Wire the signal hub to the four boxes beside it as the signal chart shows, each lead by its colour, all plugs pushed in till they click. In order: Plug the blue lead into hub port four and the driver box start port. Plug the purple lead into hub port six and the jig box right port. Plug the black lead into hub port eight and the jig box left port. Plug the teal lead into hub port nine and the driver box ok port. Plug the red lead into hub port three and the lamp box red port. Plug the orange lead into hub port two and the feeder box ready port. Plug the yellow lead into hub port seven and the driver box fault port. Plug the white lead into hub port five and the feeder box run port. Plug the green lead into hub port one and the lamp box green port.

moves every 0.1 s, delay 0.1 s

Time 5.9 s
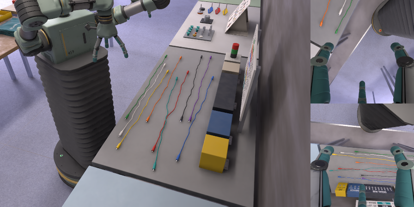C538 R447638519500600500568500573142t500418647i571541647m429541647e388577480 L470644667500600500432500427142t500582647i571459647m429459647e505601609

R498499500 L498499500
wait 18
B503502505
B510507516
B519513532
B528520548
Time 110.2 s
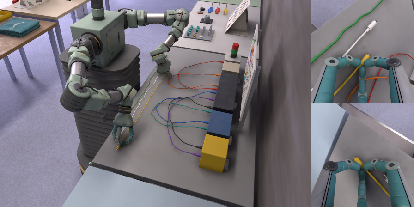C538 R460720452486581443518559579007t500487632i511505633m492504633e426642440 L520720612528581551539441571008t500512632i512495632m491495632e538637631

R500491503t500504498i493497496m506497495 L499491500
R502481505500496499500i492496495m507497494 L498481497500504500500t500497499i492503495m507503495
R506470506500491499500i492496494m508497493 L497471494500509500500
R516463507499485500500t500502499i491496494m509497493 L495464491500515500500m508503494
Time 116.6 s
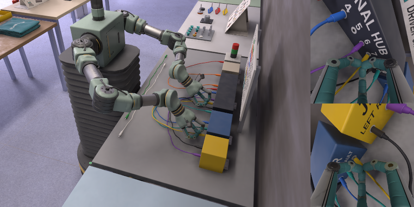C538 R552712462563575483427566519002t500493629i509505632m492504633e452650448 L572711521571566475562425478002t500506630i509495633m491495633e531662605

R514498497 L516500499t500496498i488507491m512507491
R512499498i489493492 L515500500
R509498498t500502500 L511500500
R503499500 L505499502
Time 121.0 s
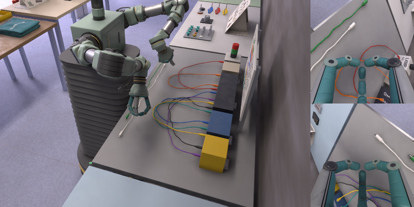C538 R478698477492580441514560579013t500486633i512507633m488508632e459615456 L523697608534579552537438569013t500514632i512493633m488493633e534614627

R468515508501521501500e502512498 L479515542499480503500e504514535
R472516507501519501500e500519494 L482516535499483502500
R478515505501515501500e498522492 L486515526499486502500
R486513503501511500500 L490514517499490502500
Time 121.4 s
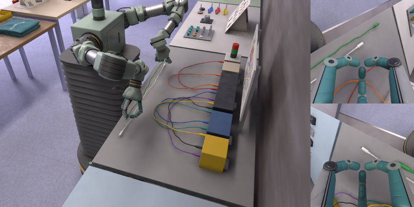C538 R467703480476581446534559573013t500486633i512507633m488508632e460618456 L516703623518580557523441577013t500514632i512493633m488493633e535619640

R492509502501506500500 L495510509500494501500
L498506504500497500500
R498501501500501500500 L499501501
hold
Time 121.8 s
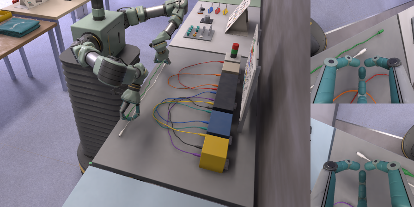C538 R464707480472581449539558571013t500486633i512507633m488508632e459623454 L514707626513581558517441579013t500514632i512493633m488493633e536623644

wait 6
R499499500 L499500500
hold
hold
hold
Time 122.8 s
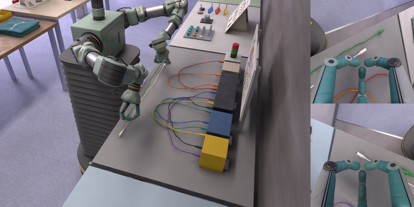C538 R464707480472581449539559571013t500486633i512507633m488508632e459623454 L514707625513581557517441579013t500514632i512493633m488493633e536623644

R494507492t500497500i503501500m497501500 L500507509t500503500i503498500m497499500
R490515484500499500500e479527484 L501515517
R487524480500498501500e474536480 L502524522500501501500
R489526483 L501526520t500501500
R493524488 L501524514
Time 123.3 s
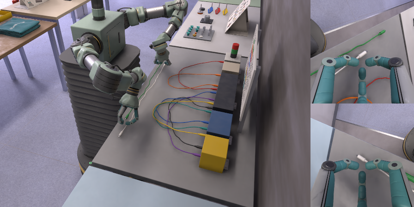C538 R461712476472581448538559571018t500483633i515508633m485508632e454630449 L514711630513581557517441579018t500517632i515491633m485492633e536628649

R496519493 L500519508
R498513497 L500514504
R498509500 L500509502
L499504501
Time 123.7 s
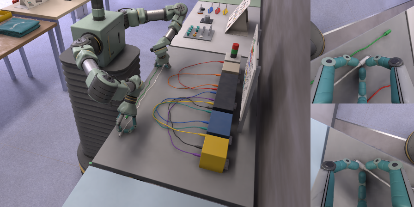C538 R460720472472581448537559572019t500483633i515508633m485509632e450638447 L515719634513581558518441579019t500517632i515491633m485492633e536635652

Ri500501500
Lm500499500
Rm501503501 Li500498502
Ri501503501
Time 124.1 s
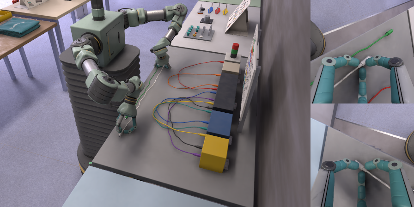C538 R460720472473581448538558572018t500483633i515507632m484507632e450638447 L515720633512581557518442579018t500517632i515493632m485492632e536636652

Rt500505500i497500501m504501501 Lt500496500i497500501m504501500
Ri496499501m505500501 Lt500495500i496501501
Rt500505499m505499500 Lt500495500m504502500
R499501500t500505500i495499500m505499500 Lt500496500i496501500m504502500
Rt500499500i495498500m501501500 Lt500496500i495501500m504502500
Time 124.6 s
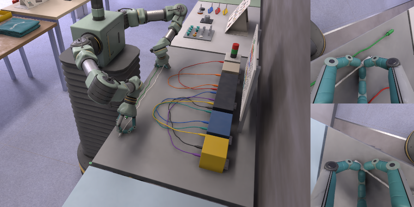C538 R460720472473581448538558572010t500487633i512505633m488506633e450638447 L515720633512581557519442579010t500512632i512495632m488494632e536636653

Rt500499500i495498500 Lt500501500m500499500
Rt500501499i498499498m503499498 Li495501500
Rt500505498i496499496m506498497 Lt500498499i497500498m503502498
R498500500 L500500501t500495498i495501496m506503496
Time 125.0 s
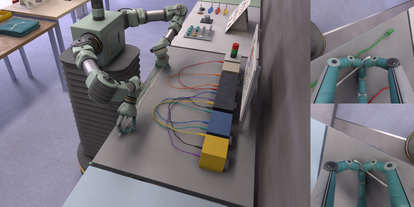C538 R460720472473581448537559572008t500487632i509504633m489505632e450638447 L515720634512581557518441579007t500512632i509497633m489494633e536636652

R498496501 L500496500i494501496m507504496
R499490503500499500500t500502499i495498496 L500490499500501499500i493502495m508504495
R505479504500495500500t500501500 L502479494500505499500t500496498m508505494e500485496
R513469505500490500500i494497496m506497497 L506470490500510500500i492502495m509505494
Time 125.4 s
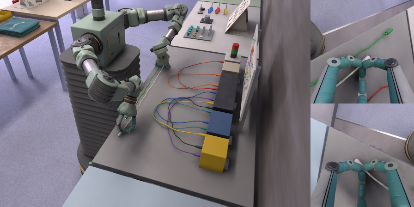C538 R460719472473581448537559572005t500490631i509504633m490505632e450637447 L515718633513581557519441579004t500508631i510497632m490494633e536635652

R523462505500484500500t500501500i493497495m506497496 L514463484500516500500
R531461504500481500500t500502499i492497494m507497495 L520462480500519500500
R532466503500480500500 L522467480500520500500
R527474502499483500500e503488503 L519474483501517500500t500497499
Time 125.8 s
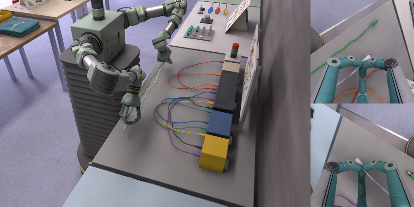C538 R469706474484581444522558578005t500490631i509504633m490504633e452628449 L521706627524581553534442574003t500507630i509497632m490496632e535625650

R516485502499489500500 L512485490501511500500
Ri491497494m508497495 Li491502495
R501497501500498500500t500504498 Lm509504494
hold
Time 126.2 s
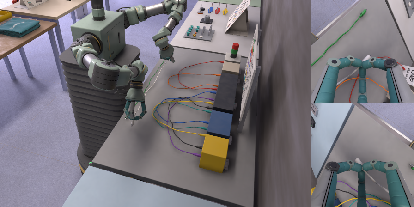C538 R475701474491581442512559580004t500491631i509504633m490504633e453625450 L525701623530581550543441568002t500507631i509497633m490495633e534620649

Rm509497494 Li491503494
Ri491496494m509496494
hold
R502493501499498500500 L500495500500502499500
